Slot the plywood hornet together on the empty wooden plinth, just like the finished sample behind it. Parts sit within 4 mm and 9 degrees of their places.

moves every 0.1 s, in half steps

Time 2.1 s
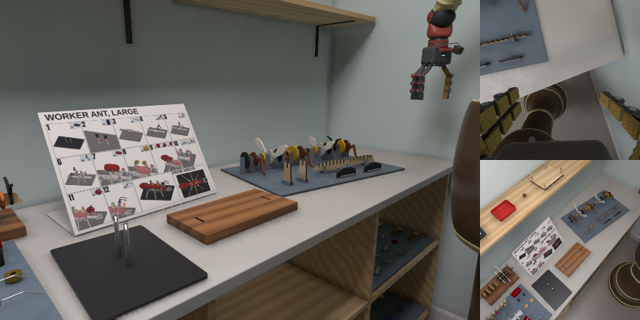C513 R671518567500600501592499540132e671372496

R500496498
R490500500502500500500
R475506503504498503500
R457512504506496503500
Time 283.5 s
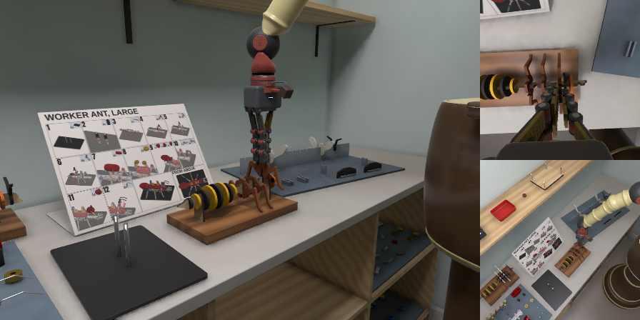C513 R514549473500600501573499568005e579398457

R500504498
R502506498
R502504498
R504504499
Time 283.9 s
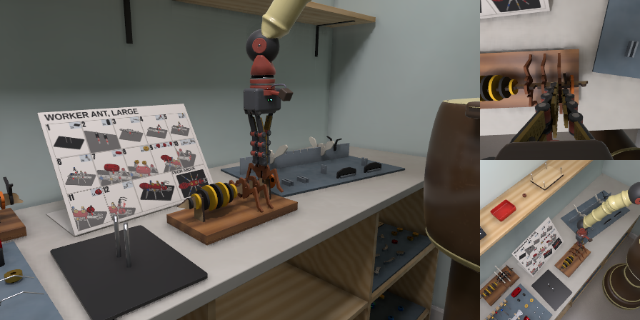C513 R514551473501600501573499568005e578400457

R502506498
R502506498
R502506498
R502504498
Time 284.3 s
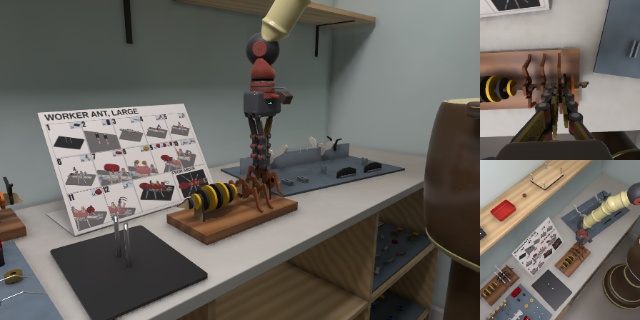C513 R514553473500600501573499568005e577401457

R502504498
R502504498
R504506499
R504506499
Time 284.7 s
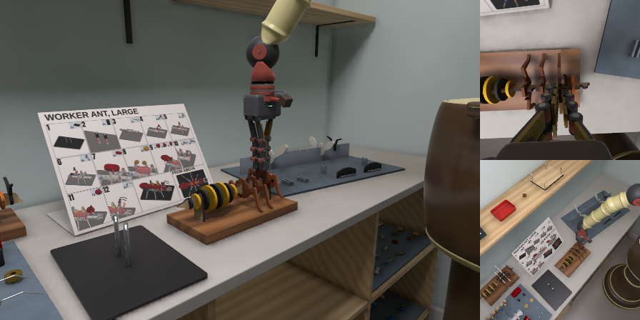C513 R514554473501600501573499568005e577402457

R502504500
R502504500
R502504498
R504506499
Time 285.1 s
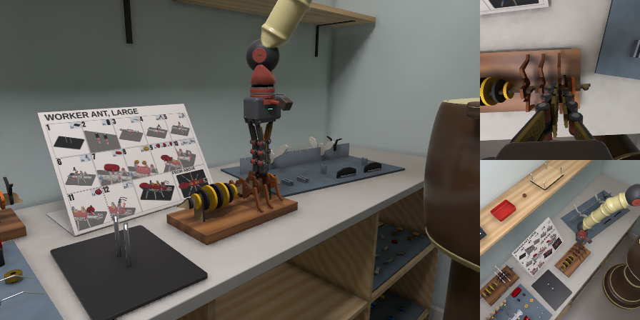C513 R514556473501600501573499568005e576403457

R504506499
R502506498
R502504498
R502502498
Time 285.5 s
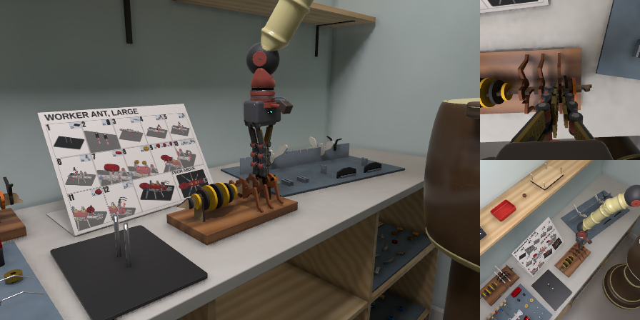C513 R514558473501600501573499568005e575404458

R502500500
hold
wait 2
R502496498500500500514
R502496498500500500507
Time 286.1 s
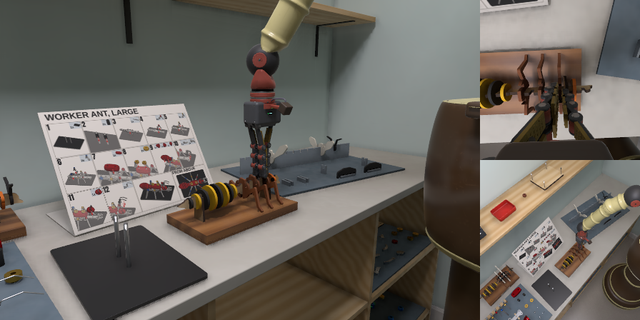C513 R514559473501600501573499568005e575405458

Re507514497
hold
hold
hold
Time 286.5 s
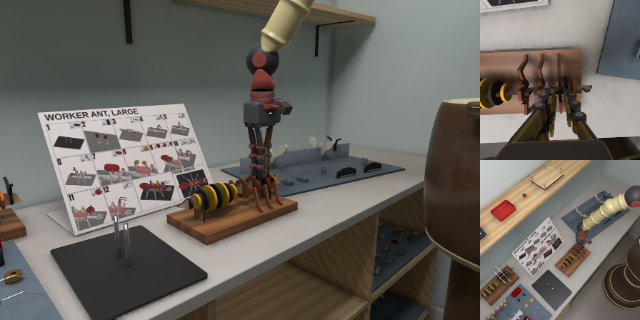C513 R514559473501600501573499568013e576405458

hold
hold
R502484498
R504470501
R506454503
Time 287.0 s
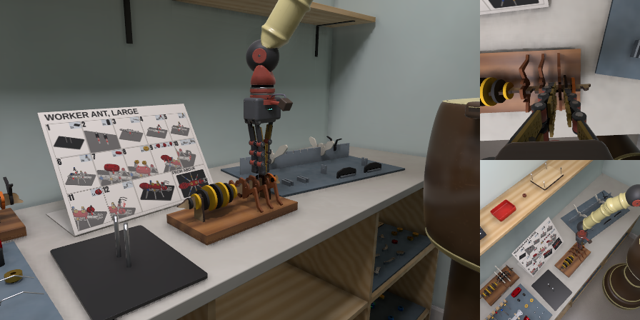C513 R514555473500600501573499568013e577404457

R509446506
R513444517
R522450533500502500507
R538466556
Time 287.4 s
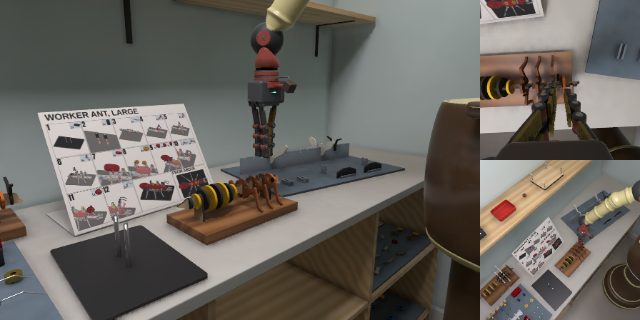C513 R517545478500600501574499568013e582397458

R553482573500504500500
R564494583
R567500586500504498500
R565502585502504498500
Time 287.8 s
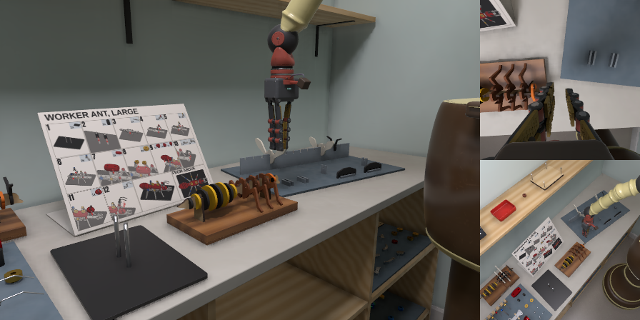C513 R529544496500600500575500566020e589394467

R561502585502504500500
R558502584
R556500584502504498500
R556500584502504498500
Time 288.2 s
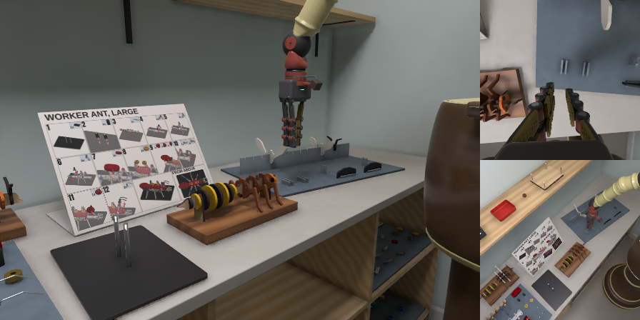C513 R541545513500600501577500564020e595393476

R557500586
R561500587502504500500
R561500587
R561500589502504498500
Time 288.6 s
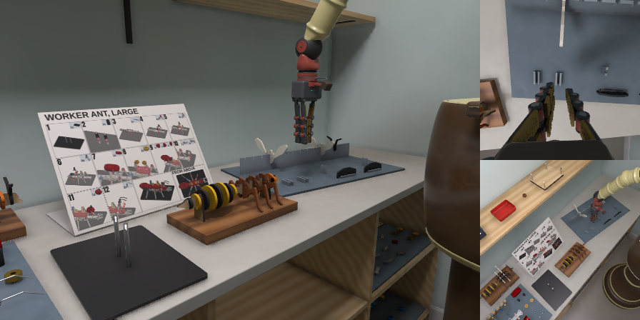C513 R553546532499600501578500562020e601394486

R558498590
R552498593502504498500
R545498594
R542498591500504500500
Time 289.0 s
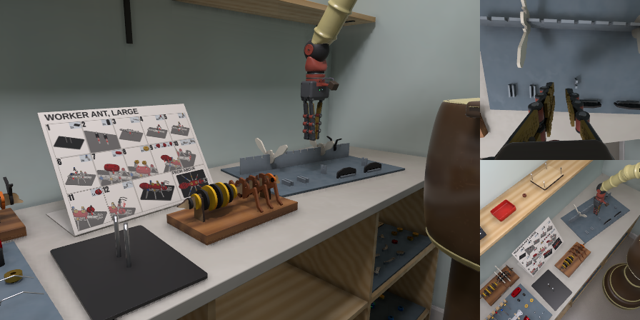C513 R563547551500600501580500560020e606397496

R538498591502504500500
R533498594502504500500
R531498597502504498500
R526498599
